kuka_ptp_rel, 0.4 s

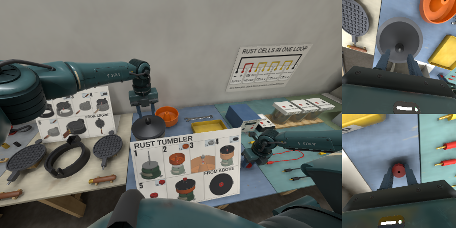R joints 77 85 -122 101 -102 46 27, 295 -480 15, 0 0 -100, -11 -99 0, 31. L joints 102 -4 -114 53 -66 78 52, 549 -32 245, 1 0 -100, -1 -100 0, 46. Torso joints 459. Base. Head -16 41. Camera 109 -22 616, 73 -21 -65, -27 -96 0

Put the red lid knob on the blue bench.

R: PTP_REL {A1 0.11, A2 0.18, A3 0.09, A4 0.26, A5 -0.24, A6 0.23, A7 0.23}
R: GRIP(49.7)
L: PTP_REL {A1 -0.34, A2 -0.21, A3 -0.06, A4 -0.58, A5 -0.09, A6 -0.06, A7 -0.30}
